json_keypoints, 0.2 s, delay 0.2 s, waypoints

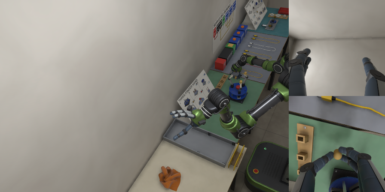R 579 -376 863, 0 -1 -100, -95 -32 0, 12, tips 0 -15 145, 12 13 146, -12 14 146. L 452 812 1666, 54 83 12, -4 18 -98, 126, tips 0 75 145, 12 -74 147, -12 -74 146. Base. Camera 43 1325 2592, 50 -47 -72, -81 -56 -20
{"right": {"points": [578.4, -375.4, 982.5, 593.4, -371.0, 862.5, 563.6, -381.1, 862.6], "thumb": [0.0, -15.1, 144.6], "index": [11.5, 12.6, 146.4], "middle": [-11.5, 14.5, 146.2]}, "left": {"points": [386.4, 712.4, 1651.0, 448.7, 824.7, 1594.2, 454.8, 799.0, 1737.9], "thumb": [0.0, 75.2, 145.4], "index": [11.5, -73.6, 146.7], "middle": [-11.5, -73.7, 146.3]}, "base": [0.0, 0.0, 0.000]}

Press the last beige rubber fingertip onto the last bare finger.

{"right": {"points": [574.5, -315.9, 1097.1, 581.6, -313.7, 976.9, 563.1, -321.2, 977.4], "thumb": [0.0, -7.1, 141.6], "index": [11.5, 6.0, 144.5], "middle": [-11.5, 8.7, 144.1]}, "left": {"points": [385.3, 713.3, 1650.9, 447.7, 825.6, 1593.9, 453.7, 800.0, 1737.7], "index": [11.5, -74.1, 146.5], "middle": [-11.5, -74.6, 146.3]}, "base": [0.1, 0.5, 0.000]}
